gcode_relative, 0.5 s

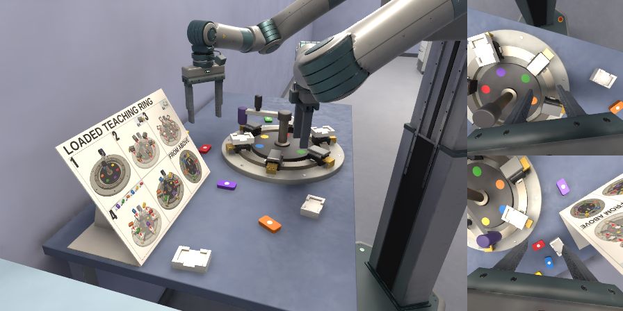R 637 -182 155, -1 0 -100, 92 39 0, 90. L 352 -48 112, -1 0 -100, 7 100 0, 64. Base. Camera 730 850 546, -16 -87 -46, -98 17 1

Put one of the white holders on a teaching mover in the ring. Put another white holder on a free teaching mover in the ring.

T1 G91 G1 X56.3 Y-7.0 Z-75.5 A0.2 B0.2 C-31.6 S89.8
T2 G91 G1 X101.4 Y99.0 Z-0.4 A0.1 B-0.2 C-4.7 S64.1
